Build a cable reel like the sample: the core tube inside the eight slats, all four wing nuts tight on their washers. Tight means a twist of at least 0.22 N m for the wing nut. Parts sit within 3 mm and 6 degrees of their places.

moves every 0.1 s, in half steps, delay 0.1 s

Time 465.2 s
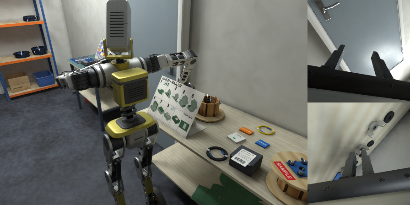C526 R588692673565572526508460591014e560592620 L445595654544500590426443536062e359612572

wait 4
R498498499
R497494498
R492488497
R486484496
R483476494
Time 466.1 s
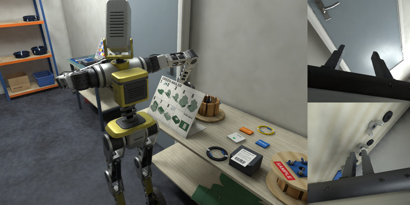C526 R586690672565572526508460591014e561592619 L445595654544500590426443536062e359612572

R484466492e518490469 Le501500498
R484452492
R485444493500498500504
R493442493498494499500
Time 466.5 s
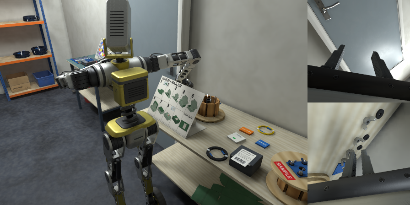C526 R583682671565572526508460591014e564589612 L445595654544500590426443536062e359612571

R496446495496490500500
R498458496492482502500
R500468496489476502505
R502476494487470501500
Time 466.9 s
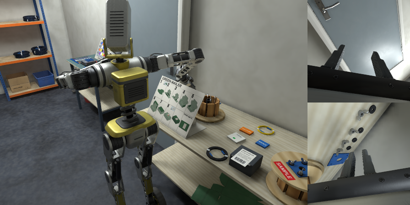C526 R582671669561573530498464593023e568585603 L445595654544500590426443536062e359612571

R503480495487468501504
R503482495487466501500
R504482493487466501504
R505482492484468502500
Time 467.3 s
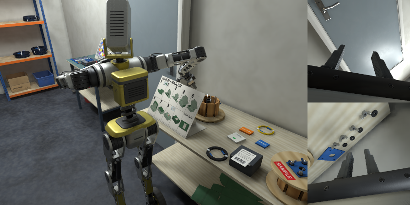C526 R582667668553577536476473593031e570581595 L445595654544500590426443536062e359612571

R505482492484468502504
R504482493486466503500
R503480492487466501505
R503480492486466500500
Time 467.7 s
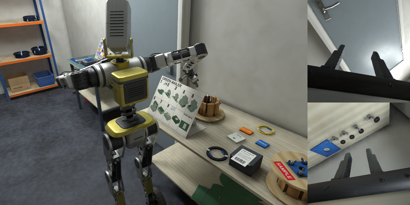C526 R583663667542582540454482587040e570574589 L445595654544500590426443536062e359612571

R501480491484466502504
R504482491486468503500e490470489
R504482491487468501504e491472492
R504480491486466500500e490472493
